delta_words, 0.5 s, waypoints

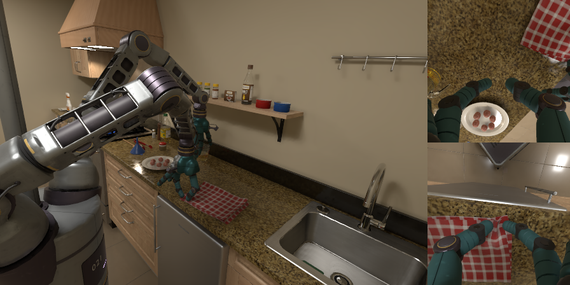R -112 637 1047, 0 100 -1, -79 1 62, 20, tips 0 -27 232, 37 164 207, 0 21 235, -37 164 206. L -69 500 1328, 0 100 1, -26 1 -96, 30, tips 0 30 232, 37 -164 207, 0 -28 234, -37 -164 206. Camera 669, 2 31 95, 100 -7 0

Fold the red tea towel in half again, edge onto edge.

R left 1 down 3 tipaway 0 close 8t500499500i500500500m500489499r500499501 L right 0 open 1t500500500i500500500m500499500r500501500
